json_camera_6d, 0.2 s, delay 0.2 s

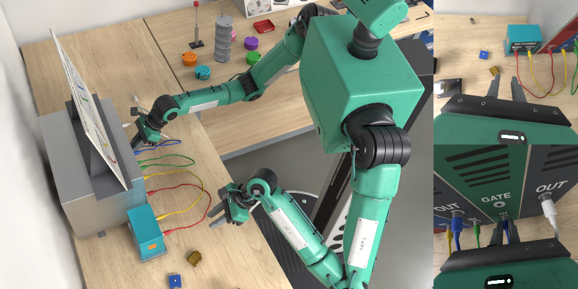R -305 11 1582, -64 66 40, -40 -73 56, 13. L -11 222 1287, -64 55 53, -17 -78 60, 25. Base. Camera 1327, 4 -61 -79
{"right": {"position": [-0.305, 0.011, 1.582], "rotation": [-0.658, -0.192, -0.728, -0.403, -0.727, 0.556], "gripper": 0.013}, "left": {"position": [-0.011, 0.222, 1.287], "rotation": [-0.747, -0.296, -0.595, -0.173, -0.778, 0.603], "gripper": 0.025}, "base": [0.000, 0.000, 0.000]}

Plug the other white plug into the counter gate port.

{"right": {"position": [-0.293, -0.009, 1.566], "rotation": [-0.660, -0.206, -0.722, -0.383, -0.735, 0.560], "gripper": 0.025}, "left": {"position": [-0.011, 0.222, 1.287], "rotation": [-0.747, -0.295, -0.596, -0.173, -0.779, 0.603], "gripper": 0.025}, "base": [0.000, 0.000, 0.000]}
